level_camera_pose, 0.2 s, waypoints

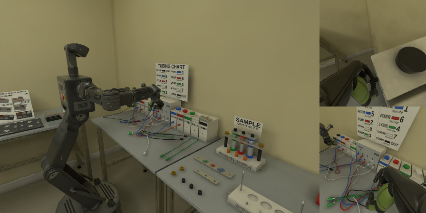R -55 377 1188, -35 90 26, 59 0 81, 17, tips 17 24 106, 17 69 108, 6 43 74, -10 40 66, -21 39 60. L -292 548 1840, 50 86 1, 60 -34 -72, 1, tips 18 -34 107, 19 -56 109, 6 -45 63, -10 -43 56, -22 -42 51. Base. Camera 1445, 0 28 96, 100 1 0
R486594547465590526559500581017t500500500i500500500m500500500r500500500l500500500 L427637710550586501560466428001t500500500i500500500m500500500r500500500l500500500 B500500500

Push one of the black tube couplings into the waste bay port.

R484597550465590527560500580017t500499500m500500499 L428637710550587501560466428000t500496498i501505497l501501501
